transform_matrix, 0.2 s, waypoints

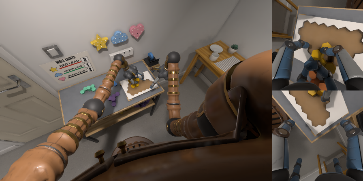R 536 -426 129, 13 1 -99, 27 -96 3, 195, tips 0 -110 179, 109 0 179, 0 109 179, -109 0 179. L 663 -255 55, -19 -43 -89, -90 44 -2, 32, tips 0 25 178, 52 0 179, 1 -26 180, 26 0 113. Base. Camera 98 -28 916, 46 -18 -87, -36 -93 0
right matrix: 0.954 0.271 0.130 0.536 0.272 -0.962 0.007 -0.426 0.127 0.028 -0.991 0.129; gripper: 0.195; thumb: 0.000 -0.110 0.179; index: 0.109 0.000 0.179; middle: 0.000 0.109 0.179; ring: -0.109 0.000 0.179
left matrix: -0.395 -0.899 -0.186 0.663 -0.793 0.437 -0.425 -0.255 0.464 -0.021 -0.886 0.055; gripper: 0.032; thumb: 0.000 0.025 0.178; index: 0.052 0.000 0.179; middle: 0.001 -0.026 0.180; ring: 0.026 0.000 0.113
base: 0.000 0.000 0.000

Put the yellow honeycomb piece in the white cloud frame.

right matrix: 0.954 0.271 0.131 0.536 0.272 -0.962 0.006 -0.426 0.128 0.030 -0.991 0.129
left matrix: -0.391 -0.900 -0.194 0.663 -0.791 0.436 -0.430 -0.253 0.471 -0.015 -0.882 0.053; gripper: 0.018; thumb: 0.000 0.018 0.175; middle: 0.000 -0.016 0.175
base: 0.001 0.000 0.000
